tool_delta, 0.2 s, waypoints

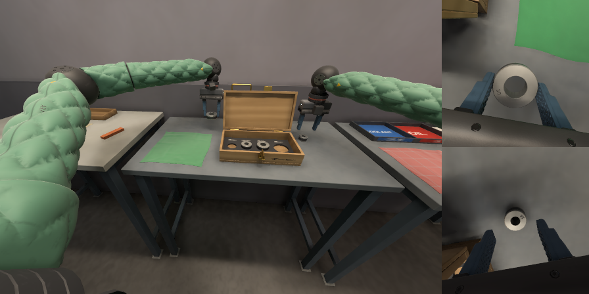R 397 313 613, 0 100 0, 100 0 -8, 59. L -48 291 724, -3 98 -20, -99 0 14, 58. Head 16 34. Camera 382, 0 57 82, 100 0 0

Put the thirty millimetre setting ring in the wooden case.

R500500500500500500510 L516533494498500509488 E499500
